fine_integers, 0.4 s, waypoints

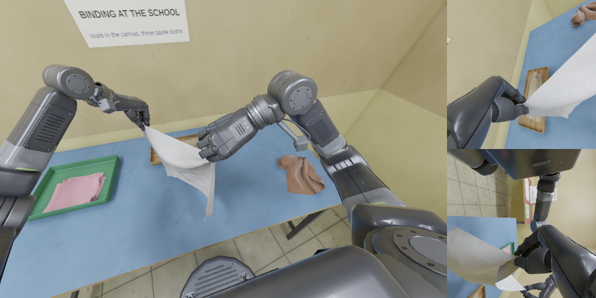R 326 -60 386, 48 45 -75, -61 79 8, 0, tips 14 39 125, 21 53 126, 4 53 127, -12 47 121, -27 49 110. L 569 135 330, 8 5 -100, -59 80 -1, 0, tips 16 -44 125, 22 -55 127, 4 -49 126, -13 -47 122, -28 -49 109. Base. Camera 70 -22 672, 66 -19 -73, -27 -96 0
32593,-5955,38634,-7642,23398,3922,0,1379,3935,12542,2116,5263,12570,390,5253,12734,-1230,4676,12117,-2711,4893,10959,56863,13466,32984,-9559,28994,338,0,1596,-4408,12530,2203,-5469,12686,403,-4891,12633,-1277,-4669,12196,-2796,-4879,10936,0,0,0

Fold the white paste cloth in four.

32016,-7246,36034,-7753,22700,3328,0,1661,5830,11878,2050,4380,12247,468,4368,12331,-1222,4750,12196,-2702,4891,10959,58566,13604,35584,-9214,27264,1263,0,1642,-6286,11817,2037,-4267,12258,439,-4320,12301,-1277,-4662,12196,-2787,-4875,10937,-1,-1,-2
